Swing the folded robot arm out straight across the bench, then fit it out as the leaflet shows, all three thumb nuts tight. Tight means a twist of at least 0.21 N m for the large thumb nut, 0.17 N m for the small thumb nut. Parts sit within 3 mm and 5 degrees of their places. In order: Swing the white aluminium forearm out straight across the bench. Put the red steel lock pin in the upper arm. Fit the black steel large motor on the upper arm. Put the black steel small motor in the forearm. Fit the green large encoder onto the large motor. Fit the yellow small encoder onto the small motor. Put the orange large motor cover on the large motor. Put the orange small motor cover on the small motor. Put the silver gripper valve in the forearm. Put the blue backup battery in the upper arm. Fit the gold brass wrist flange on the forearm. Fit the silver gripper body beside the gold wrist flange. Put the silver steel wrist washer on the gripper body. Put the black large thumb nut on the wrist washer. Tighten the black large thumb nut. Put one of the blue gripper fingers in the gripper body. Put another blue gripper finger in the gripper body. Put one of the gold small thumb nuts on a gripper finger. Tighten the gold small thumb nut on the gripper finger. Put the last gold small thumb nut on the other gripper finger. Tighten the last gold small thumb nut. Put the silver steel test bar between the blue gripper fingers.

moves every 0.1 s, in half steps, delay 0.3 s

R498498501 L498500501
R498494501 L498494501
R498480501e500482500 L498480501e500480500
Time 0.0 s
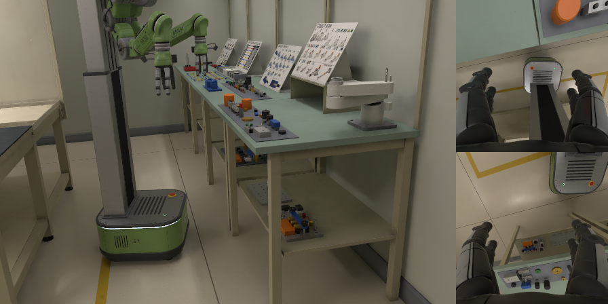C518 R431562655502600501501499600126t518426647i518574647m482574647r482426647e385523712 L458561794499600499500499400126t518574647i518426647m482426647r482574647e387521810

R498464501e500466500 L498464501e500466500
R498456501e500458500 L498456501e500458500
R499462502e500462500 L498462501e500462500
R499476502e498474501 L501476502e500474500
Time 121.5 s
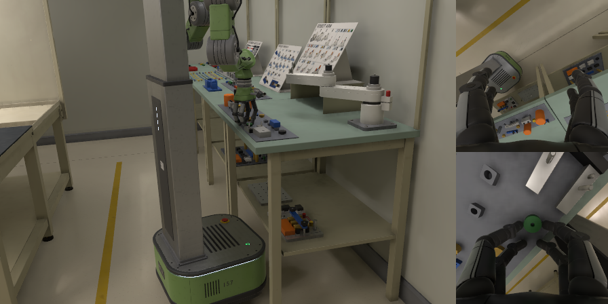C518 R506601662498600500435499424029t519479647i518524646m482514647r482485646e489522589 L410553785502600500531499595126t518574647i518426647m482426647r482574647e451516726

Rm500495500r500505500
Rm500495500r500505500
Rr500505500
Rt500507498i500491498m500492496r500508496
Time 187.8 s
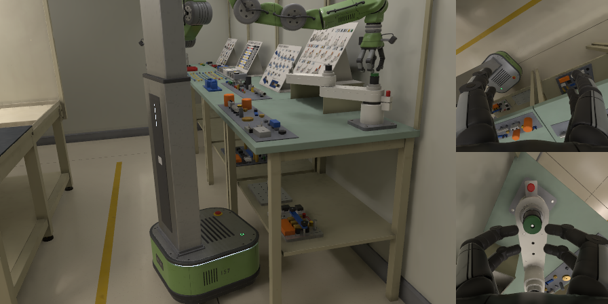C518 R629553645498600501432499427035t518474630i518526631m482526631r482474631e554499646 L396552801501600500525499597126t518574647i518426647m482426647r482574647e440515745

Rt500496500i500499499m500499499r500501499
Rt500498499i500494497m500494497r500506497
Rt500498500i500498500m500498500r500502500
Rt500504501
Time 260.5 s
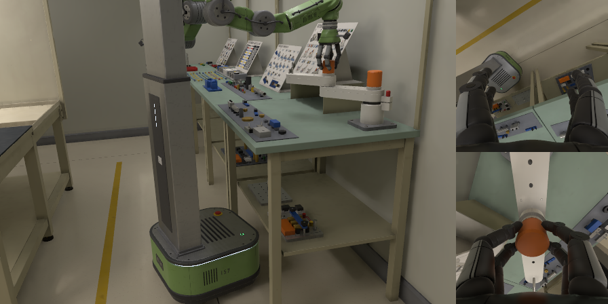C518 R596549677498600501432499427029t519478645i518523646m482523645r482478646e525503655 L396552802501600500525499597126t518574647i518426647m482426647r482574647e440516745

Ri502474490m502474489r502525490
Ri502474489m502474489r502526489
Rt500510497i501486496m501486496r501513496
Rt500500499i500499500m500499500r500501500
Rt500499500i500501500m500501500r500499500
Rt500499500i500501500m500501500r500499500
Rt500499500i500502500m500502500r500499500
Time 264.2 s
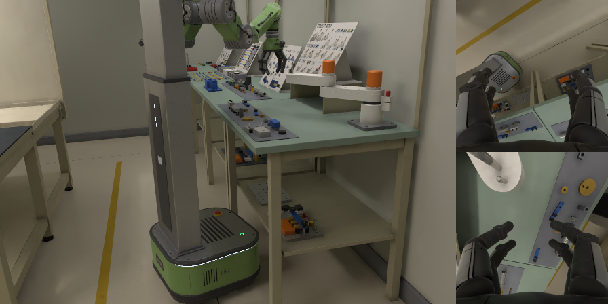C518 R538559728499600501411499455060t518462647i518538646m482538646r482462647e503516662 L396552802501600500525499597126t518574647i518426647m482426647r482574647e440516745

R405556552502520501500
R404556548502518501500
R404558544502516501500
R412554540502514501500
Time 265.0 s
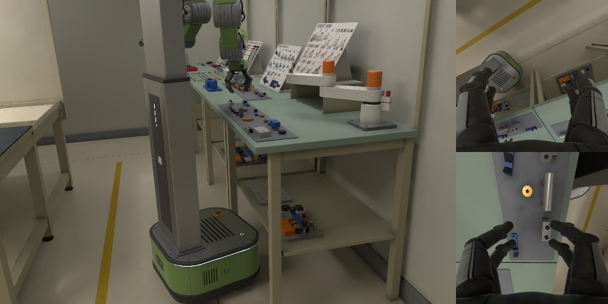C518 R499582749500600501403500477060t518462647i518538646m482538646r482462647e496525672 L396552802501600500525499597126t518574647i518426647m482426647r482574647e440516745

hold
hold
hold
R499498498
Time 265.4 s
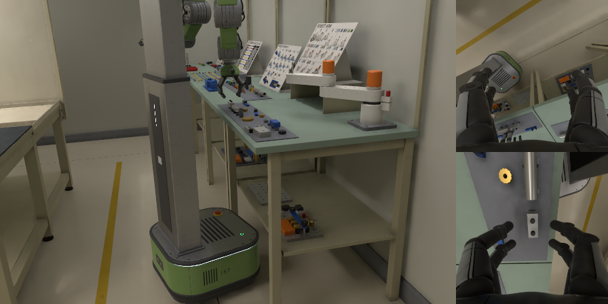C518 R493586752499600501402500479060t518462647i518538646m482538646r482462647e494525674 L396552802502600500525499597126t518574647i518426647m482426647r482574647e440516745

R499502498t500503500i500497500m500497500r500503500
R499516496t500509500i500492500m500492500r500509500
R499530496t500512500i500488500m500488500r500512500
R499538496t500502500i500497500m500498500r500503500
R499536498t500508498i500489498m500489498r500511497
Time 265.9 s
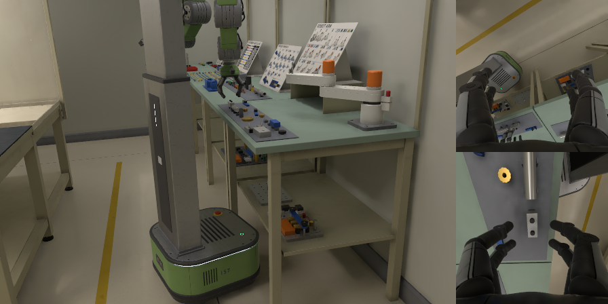C518 R493587752499600502402499479057t518463647i518537646m482537646r482463647e494526674 L396552802502600500525499597126t518574647i518426647m482426647r482574647e440516745

R499530498t500503500i500497500m500497500r500504500
R499522498t500505499i500495499m500495499r500506499
R499510498t500509498i500487497m500488497r500513497
Rt500501500i500498500m500499500r500502500
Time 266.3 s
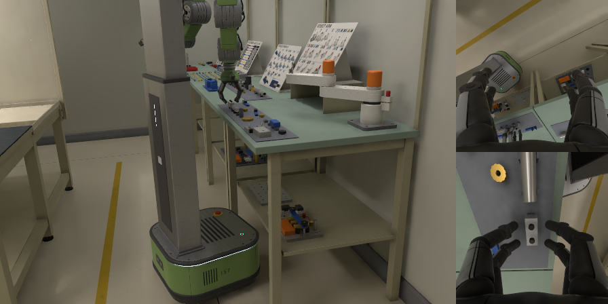C518 R493595752499600501402499479038t518473646i518527646m482527646r482474646e494527674 L396552802502600500525499597126t518574647i518426647m482426647r482574647e440516745

Rt500506499i500491498m500491499r500508498
Rt500495501i500507502m500506502r500492502
Rt500500501i500501502m500501502r500499502
Rt500502501i500499502m500499502r500497502
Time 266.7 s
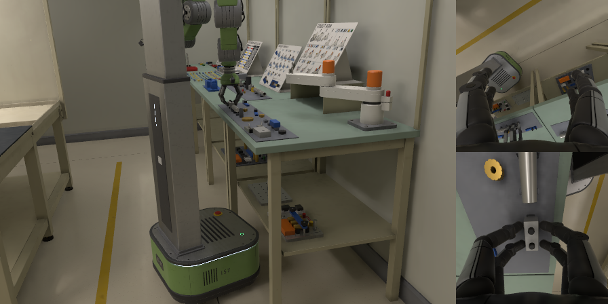C518 R493597752499600502402499479024t518479645i518519645m482520645r482481645e494527674 L396552802502600500525499597126t518574647i518426647m482426647r482574647e440516745

Rt500509501i500497501m500494501r500499501
Rt500504500i500495500m500495500
Rt501500500i500495500m500494500
Rt500504498i500494498m500494498r500507498
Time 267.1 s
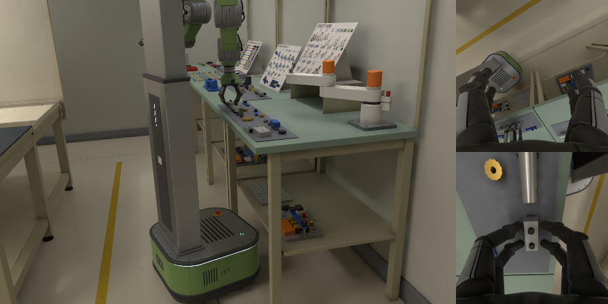C518 R493597752499600502402499479024t518480646i518520647m482521647r482478647e494527674 L396552802502600500525499597126t518574647i518426647m482426647r482574647e440516745

Rt500512496i500486495m500486495r500516495
Rt500518493i500479490m500479490r500525490
Rt500519492i500478489m500478489r500523490
Rr500521491
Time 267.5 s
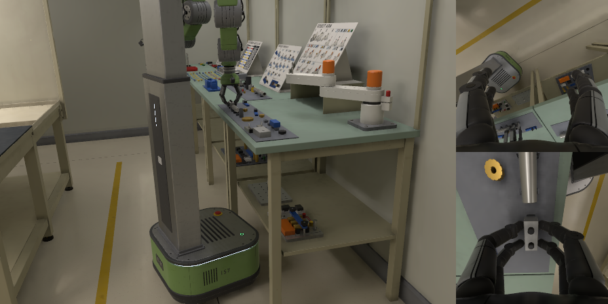C518 R493597752499600502402499479019t518481647i518516647m482516647r482480646e494527674 L396552802502600500525499597126t518574647i518426647m482426647r482574647e440516745

hold
hold
R499488498
R501474498
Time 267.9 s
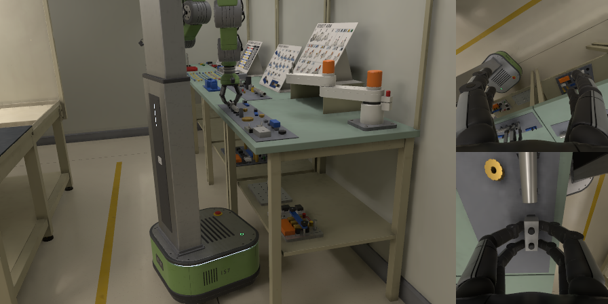C518 R493597752499600502402499479016t518483646i518516646m482515646r482482646e494527674 L396552802502600500525499597126t518574647i518426647m482426647r482574647e440516745

R501458498
R499452498
R500456500500498500500
R499468498
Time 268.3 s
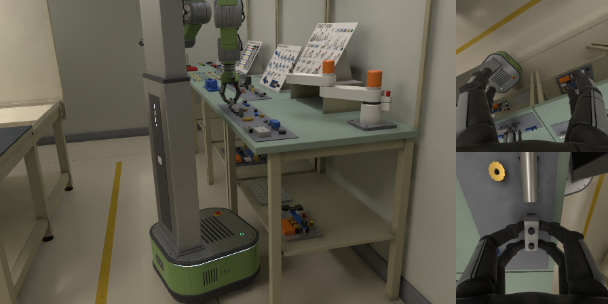C518 R493592752499600502402499479016t518484646i518516646m482515646r482482646e494527673 L396552802502600500525499597126t518574647i518426647m482426647r482574647e440516745

R499480498
hold
hold
hold
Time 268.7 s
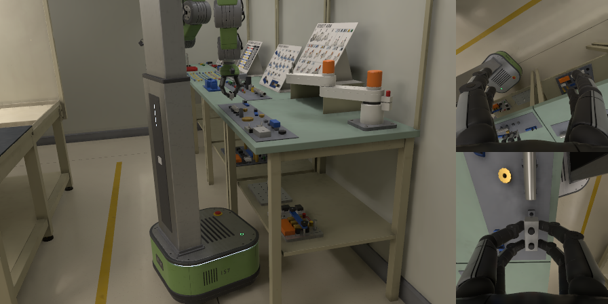C518 R493585752499600502402499478016t518484646i518516646m482515646r482482646e494525673 L396552802502600500525499597126t518574647i518426647m482426647r482574647e440516745

R515490487500498500500
R533480476500496500500
R553466460500490500500
R567454452500486500500
R575444443500482500500
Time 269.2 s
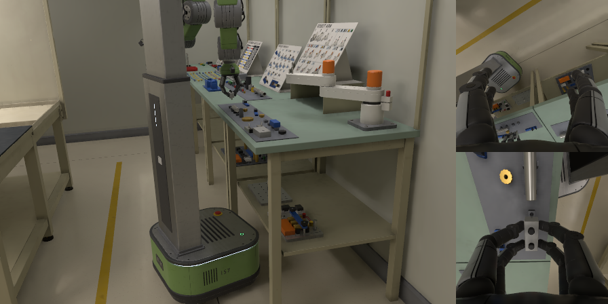C518 R495584751499600502403499477016t518484646i518516646m482515646r482482646e495526671 L396552802502600500525499597126t518574647i518426647m482426647r482574647e440516745

R576436439500480500500
R575432435498478499500
R573430434498478499500
R572432432498478499500
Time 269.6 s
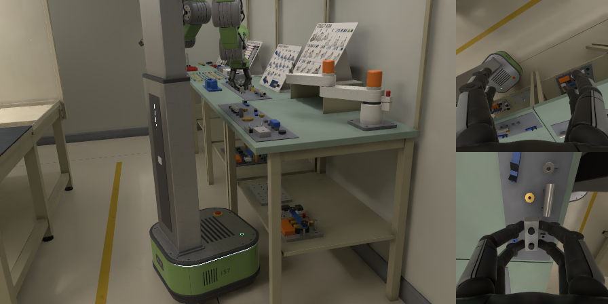C518 R509573740498600503406499467016t518484646i518516646m482515646r482482646e498524662 L396552801502600500525499597126t518574647i518426647m482426647r482574647e440516745

R571434428498478499500
R572438423498478499500
R572440423498478499500
R576446424498480499500
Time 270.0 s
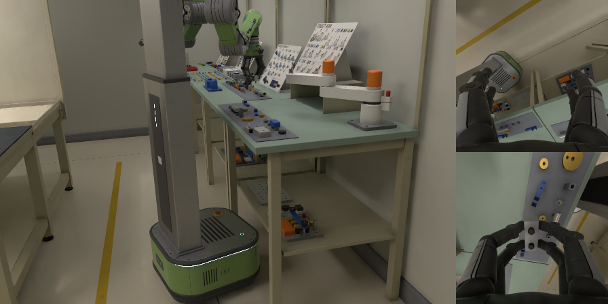C518 R524559726498600503412500452016t518484646i518516646m482515646r482482646e498517655 L396552802502600500525499597126t518574647i518426647m482426647r482574647e440516745

R579454426498482499500
R578466432498482501500
R577474441498484499500
R576484447498486499500
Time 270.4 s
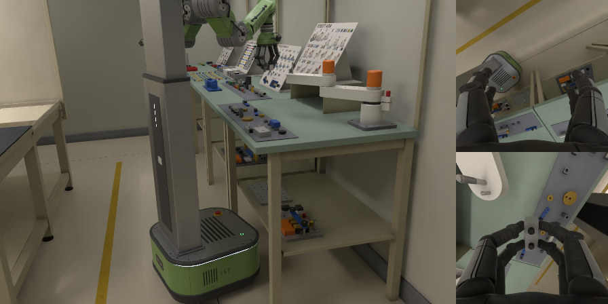C518 R539547710498600502421500439016t518484646i518516646m482515646r482482646e498508650 L396552801502600500525499597126t518574647i518426647m482426647r482574647e440516745

R578494453498488499500
R581504462499490498500e538502518
R581512469499492498500
R579522478499494498500
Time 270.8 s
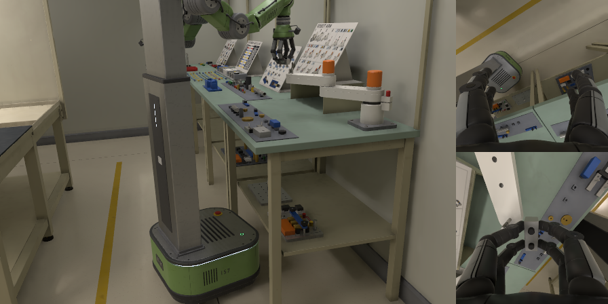C518 R555542698497600502428499431016t518484646i518516646m482515646r482482646e501503651 L396552801502600500525499597126t518574647i518426647m482426647r482574647e440516745

R573526487499494498500
R557524494
R539516497
R520508498
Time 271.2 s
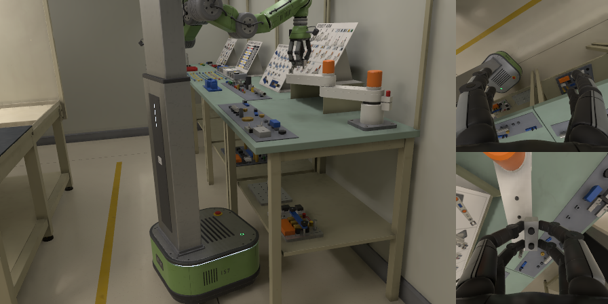C518 R572546692497600501432499427016t518484646i518516646m482515646r482482646e512505655 L396552801502600500525499597126t518574647i518426647m482426647r482574647e440516745

hold
hold
hold
hold
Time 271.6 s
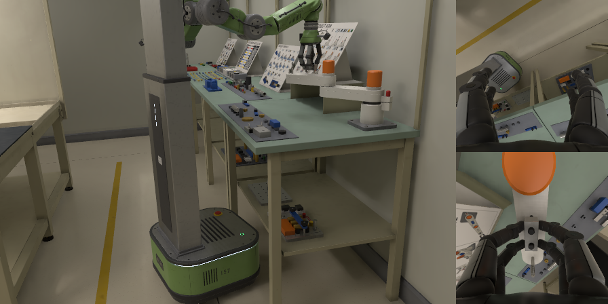C518 R580549692497600501433499426016t518484646i518516646m482515646r482482646e515506657 L396552802501600500525499597126t518574647i518426647m482426647r482574647e440516745

R499500498i501478489m501479490r501521491
R499502498
hold
hold
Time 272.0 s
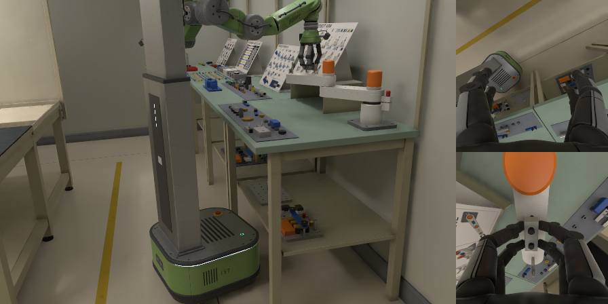C518 R579549692498600501433499426016t518484646i518516646m482515646r482482646e515506657 L396552802502600500525499597126t518574647i518426647m482426647r482574647e440516745

hold
R497502497500498500500
R497506497500494500500
R497508497
R499506498i501478490m501479490r501521491
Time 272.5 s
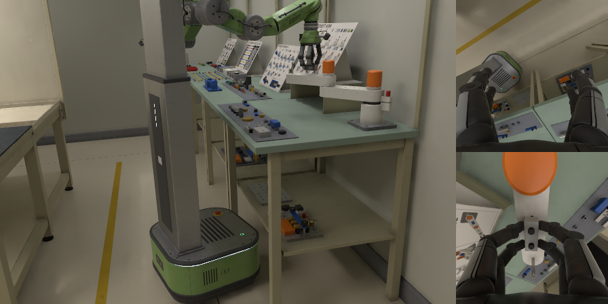C518 R579549692498600501433499426016t518484646i518516646m482515646r482482646e515506657 L396552802501600500525499597126t518574647i518426647m482426647r482574647e440516745

R499506498
R499506498
R499506496
R499506496
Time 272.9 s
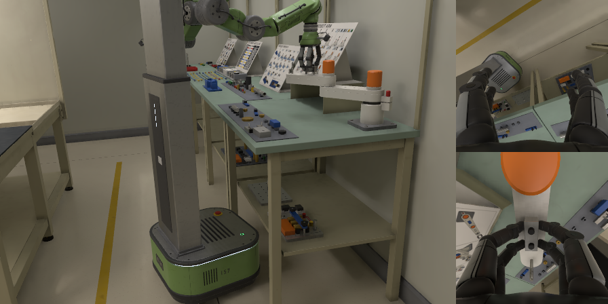C518 R579551691498600501435499424016t518484646i518516646m482515646r482482646e515507657 L396552802501600500525499597126t518574647i518426647m482426647r482574647e440516745

Ri501478490m501479491r501521491
hold
hold
Ri501478490m501479490r501521491
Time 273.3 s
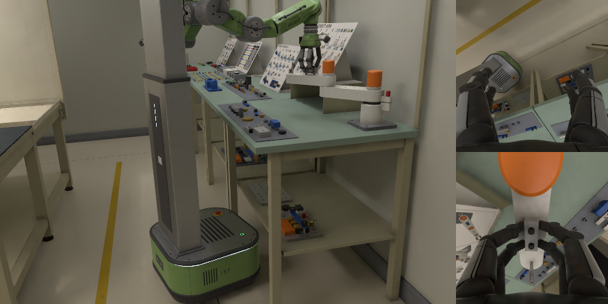C518 R579553691498600501435499424016t518484646i518516646m482515646r482482646e515508656 L396552802501600500525499597126t518574647i518426647m482426647r482574647e440516745

Ri501478490m501479490r501521491
Ri501478490m501479490r501521491
Ri501478490m501479490r501521491
Ri501478490m501479491r501521491
Ri501478490m501479491r501521491
Ri501478490m501479491r501521491
Ri501478490m501479490r501521491
R499502498i501478490m501479490r501521491
R499504498i501478490m501479490r501521491
R499506498i501478490m501479491r501521491
R499506496i501478490m501479491r501521491
Ri501478490m501479491r501521491
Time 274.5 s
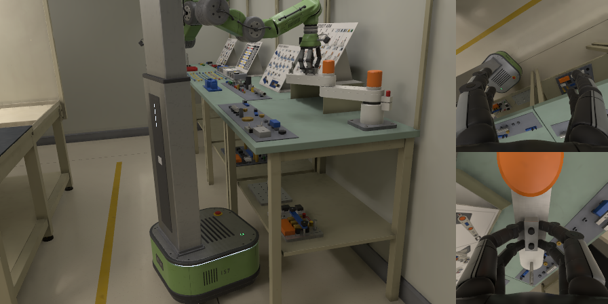C518 R579553691498600501434499424016t518484646i518516646m482515646r482482646e515508656 L396552802502600500525499597126t518574647i518426647m482426647r482574647e440516745

Ri501478490m501479491r501521491
Ri501478490m501479491r501521491
Ri502478490m502479491r501521491
R499500498t500513494i501483493m501484493r501516493
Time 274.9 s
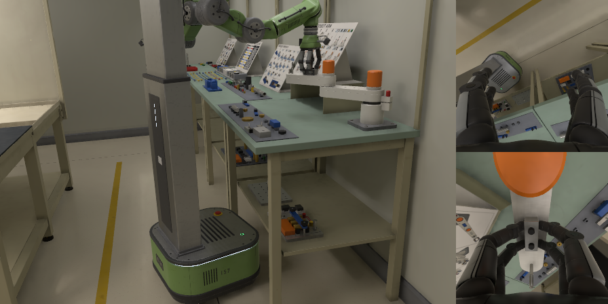C518 R579554691498600501435499424016t518484646i518516646m482515646r482482646e514509656 L396552802502600500525499597126t518574647i518426647m482426647r482574647e440516745

Rt500505498i500494498m500494498r500506498
Rt500499500i500501500m500501500r500499500
Rt500499500i500501500m500501500r500499500
Rt500498500i500501500m500502500r500498500
Rt500498500i500502500m500502500r500498500
Rt500494500i500506500m500507500r500494500
Rt500491500i500510500m500510500r500491500
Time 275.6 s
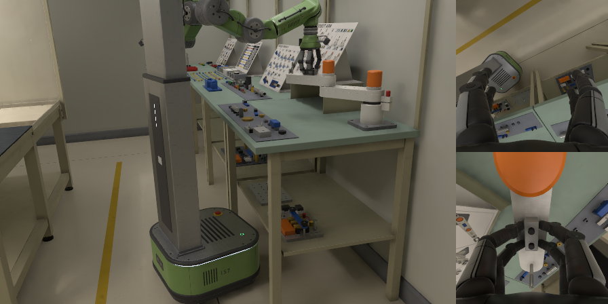C518 R579554691498600501434499424021t518481646i518518646m482517646r482480646e514509656 L396552802502600500525499597126t518574647i518426647m482426647r482574647e440516745

Rt500493500r500493500
hold
hold
hold
R499496498
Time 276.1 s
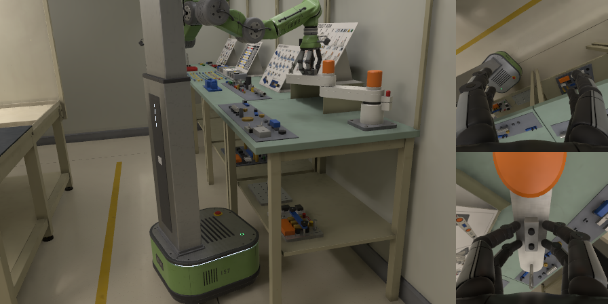C518 R579554691498600501434499424038t518473646i518527646m482526646r482472646e514509656 L396552802501600500525499597126t518574647i518426647m482426647r482574647e440516745

R499480498
R497464497
R489452497
R477450498
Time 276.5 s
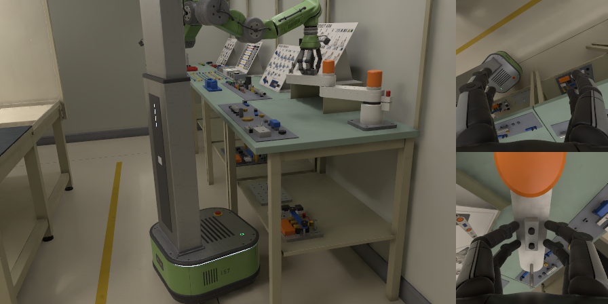C518 R579553691498600501435499424040t518472646i518528646m482527646r482472646e515508656 L396552802501600500525499597126t518574647i518426647m482426647r482574647e440516745

R449462498500504500500
R420482496500508500500
R399510496501512502500
R393532497499514502500
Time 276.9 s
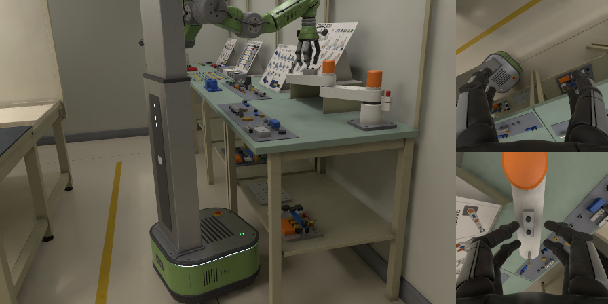C518 R574543691498600501434500425040t518472646i518528646m482528646r482472646e511503655 L396552802501600500525499597126t518574647i518426647m482426647r482574647e440516745

R398556500499516502500
R410574505501518502500
R423590516501520502500
R438598524501520502500
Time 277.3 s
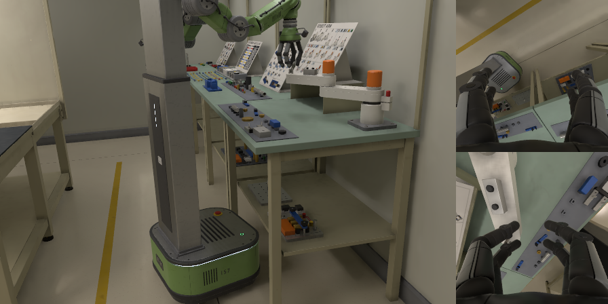C518 R553549691499600501427500432040t518472646i518528646m482528646r482472646e495509647 L396552801502600500525499597126t518574647i518426647m482426647r482574647e440516745

R453602532501520502500
R465602539501522502500e500532492
R477590538502518501500
R485574534502514501500
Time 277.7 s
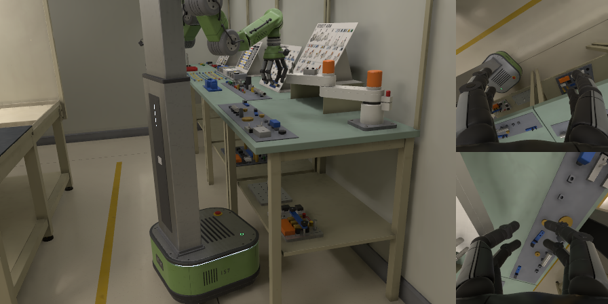C518 R539569697499600501418499443040t518472646i518528646m482528646r482472646e489521640 L396552801502600500525499597126t518574647i518426647m482426647r482574647e440516745

R494556524502508499500
R500538515
R502520506
hold
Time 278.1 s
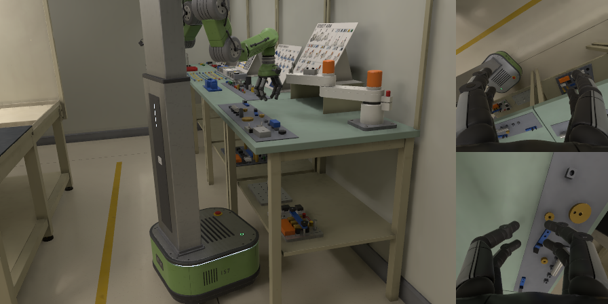C518 R535585704498600501412499452040t518472646i518528646m482528646r482472646e491525642 L396552802502600500525499597126t518574647i518426647m482426647r482574647e440516745

hold
hold
B498497496
B494488486
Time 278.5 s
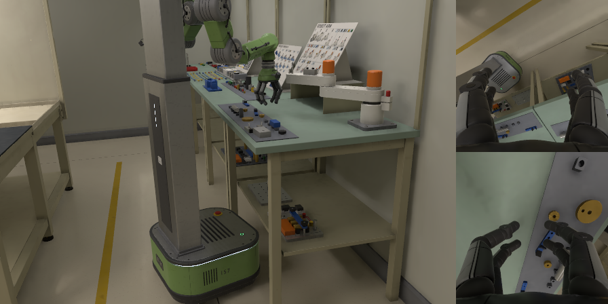C518 R536588705498600501412499452040t518472646i518528646m482528646r482472646e492526642 L396552802502600500525499597126t518574647i518426647m482426647r482574647e440516745

R501500496 B486474471
B479461457
B474453447
B472449442
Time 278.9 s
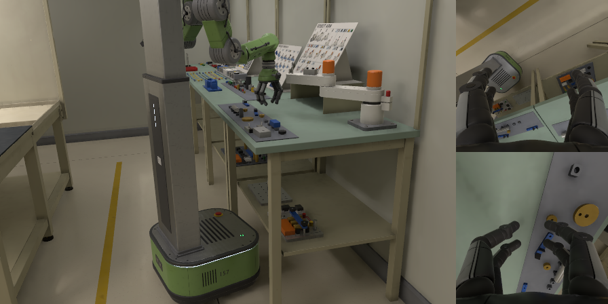C518 R537588698499600501410499456040t518472646i518528646m482528646r482472646e490526635 L401553800502600499529500596126t518574647i518426647m482426647r482574647e443516740

B473450443
B476457450
B481467461
B488479476
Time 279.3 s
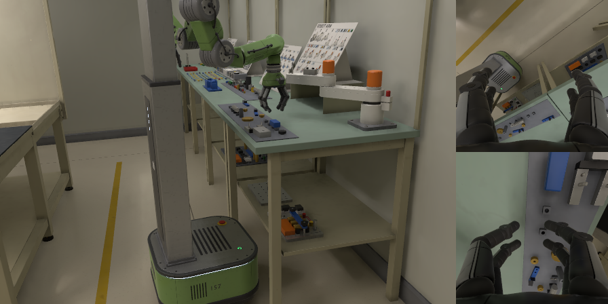C518 R537588657499600502404499471040t518472646i518528646m482528646r482472646e480526606 L420551780501600501544499590126t518574647i518426647m482426647r482574647e452516717

hold
hold
hold
hold
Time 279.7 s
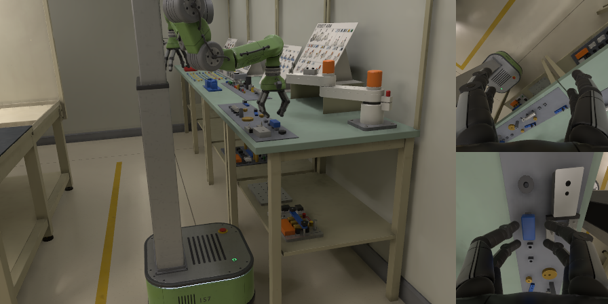C518 R534588640499600502402500479040t518472646i518528646m482528646r482472646e474526593 L426552772502600500551499586126t518574647i518426647m482426647r482574647e454516707

hold
hold
hold
hold
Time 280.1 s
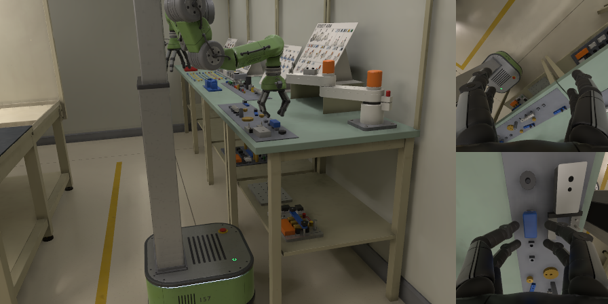C518 R535588642499600502402499479040t518472646i518528646m482528646r482472646e474526593 L427553774501600500551500586126t518574647i518426647m482426647r482574647e454516707

hold
hold
R504514501
R507528502500498500500
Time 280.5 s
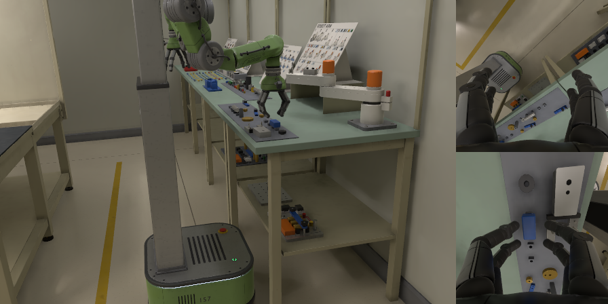C518 R534588641499600502402499479040t518472646i518528646m482528646r482472646e474526593 L427552773502600500551499586126t518574647i518426647m482426647r482574647e454516707

R506534500
R502530499
R499526498
R500520500
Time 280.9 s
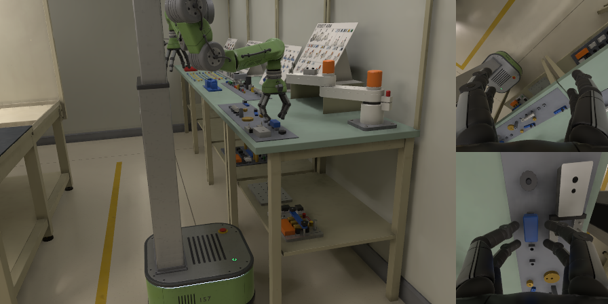C518 R535593642499600502402499478040t518472646i518528646m482528646r482472646e475527594 L427552773502600500551499586126t518574647i518426647m482426647r482574647e454516707

hold
R499502498
hold
hold
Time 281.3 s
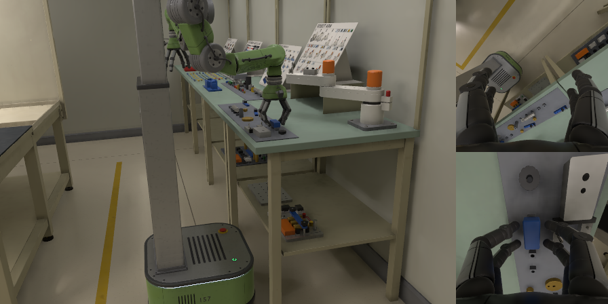C518 R535597642499600502402499478040t518472646i518528646m482528646r482472646e476528594 L427552773502600500551499586126t518574647i518426647m482426647r482574647e454516707

hold
hold
R501500498
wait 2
R499500498
hold
Rt500502500i500498500m500498500r500502500
Rt500508500i500492500m500492500r500507500
Rt500511500i500489500m500489500r500511500
Rt500501500i500499500m500499500r500501500
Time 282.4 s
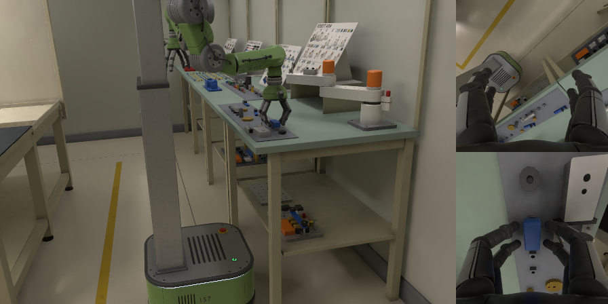C518 R536597642499600502402499478039t518473646i518528646m482527646r482472646e476528594 L427552773502600500551499586126t518574647i518426647m482426647r482574647e454516707

Rt500505498i500492498m500492498r500508498
Rt500511496i500484494m500484494r500515495
Rt500518493i500475490m500475489r500525490
Rm500477490r500523491
